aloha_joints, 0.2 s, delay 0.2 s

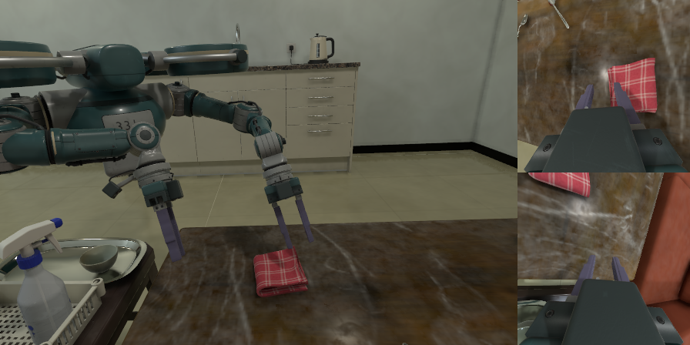R joints 86 22 -94 99 -121 84 -155, 427 -67 136, 45 -6 -89, 73 -55 41, 31. L joints 74 34 -84 70 64 -56 1, 529 178 91, 49 -11 -86, -59 -77 -24, 38. Torso joints 206. Camera 892 -282 468, -68 65 -34, 70 72 -4
[1.295, 0.594, -1.466, 1.229, 1.117, -0.972, 0.021, 0.48, 1.508, 0.377, -1.640, 1.726, -2.116, 1.458, -2.711, 0.39, 0.206]

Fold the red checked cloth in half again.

[1.390, 0.690, -1.418, 1.421, 1.154, -1.129, 0.072, 0.48, 1.508, 0.378, -1.640, 1.727, -2.116, 1.459, -2.710, 0.39, 0.206]
